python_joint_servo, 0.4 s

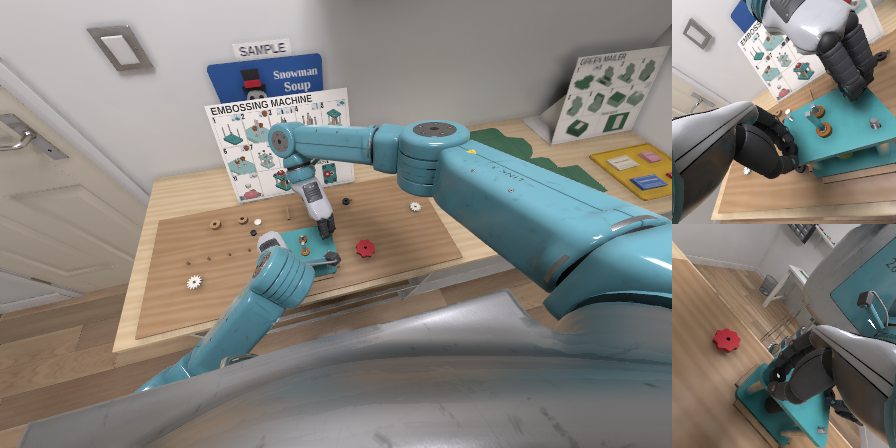R joints 77 1 -92 52 104 -107 -137, 412 -58 134, -5 -1 -100, -98 -18 5, 21, tips 15 27 124, 24 63 125, 6 63 126. L joints 15 6 -57 124 -29 -113 63, 342 55 134, 5 2 -100, -93 -35 -5, 18, tips 15 -31 124, 24 -65 125, 6 -63 124. Torso joints 382. Base. Camera 112 -17 624, 52 -13 -85, -24 -97 0
right.servo_j([1.340, 0.023, -1.607, 0.910, 1.818, -1.876, -2.389])
right.gripper.move(0.021)
right.move_thumb(0.015, 0.027, 0.124)
right.move_index(0.024, 0.063, 0.125)
right.move_middle(0.006, 0.063, 0.126)
left.servo_j([0.265, 0.103, -0.992, 2.173, -0.506, -1.975, 1.105])
left.gripper.move(0.018)
left.move_thumb(0.015, -0.031, 0.124)
left.move_index(0.024, -0.065, 0.125)
left.move_middle(0.006, -0.063, 0.124)
torso.move(0.382)
base.move(0.000, 0.000, 0.000)

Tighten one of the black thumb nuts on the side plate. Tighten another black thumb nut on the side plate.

right.servo_j([1.252, 0.342, -1.460, 1.231, 1.935, -1.466, -1.677])
right.gripper.move(0.002)
right.move_thumb(0.017, 0.050, 0.118)
right.move_index(0.023, 0.054, 0.123)
right.move_middle(0.005, 0.053, 0.121)
left.servo_j([0.356, 0.473, -0.929, 2.326, 0.141, -1.486, 0.621])
left.gripper.move(0.003)
left.move_thumb(0.017, -0.051, 0.117)
left.move_index(0.022, -0.052, 0.122)
left.move_middle(0.006, -0.054, 0.121)
